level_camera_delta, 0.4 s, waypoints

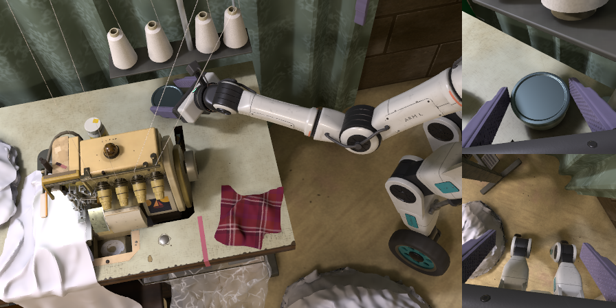R 257 934 892, 0 100 0, 58 0 81, 128. L -263 1130 782, -67 59 45, 55 0 83, 90. Camera 1174, -7 88 47, 100 8 0

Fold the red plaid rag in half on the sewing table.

R500500500 L513486491499499498509
